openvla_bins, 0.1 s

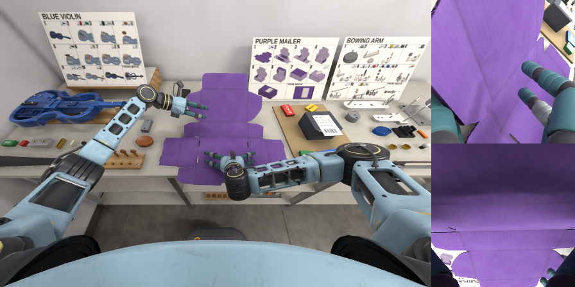R 57 53 605, -1 -26 97, -100 -1 -1, 112, tips 17 -96 111, 19 94 113, -19 94 113, -19 -95 113. L -63 -140 628, 83 11 55, 49 32 -81, 48, tips 19 28 131, 19 -36 132, -19 -32 132, -19 27 131. Base. Head 0 55. Camera 541, 0 -57 -82

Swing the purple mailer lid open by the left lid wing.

128 128 128 128 128 128 255 128 128 128 128 128 128 128 128 128 128 128 128 128 135 119 145 131 142 112 128 128 128 128 128 128 128 130 127 128 128 128 128 128 128 128 128
